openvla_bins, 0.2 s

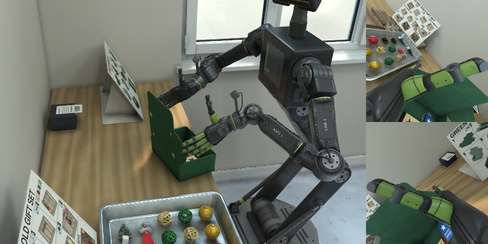R -36 -63 1635, -23 74 -63, -91 6 40, 96, tips 122 3 33, 26 141 99, 6 142 112, -18 144 98, -38 123 85. L 36 26 1482, -77 -2 64, 50 -64 58, 96, tips 122 -1 32, 26 -141 99, 3 -149 106, -18 -145 98, -39 -125 83. Base. Camera 1791, 2 -86 -51

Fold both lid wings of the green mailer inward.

128 128 128 128 128 128 255 128 128 128 128 128 128 128 128 128 128 128 128 128 128 128 130 125 131 128 125 126 254 128 128 128 128 128 128 130 135 133 128 128 128 128 128 128 128 128 128
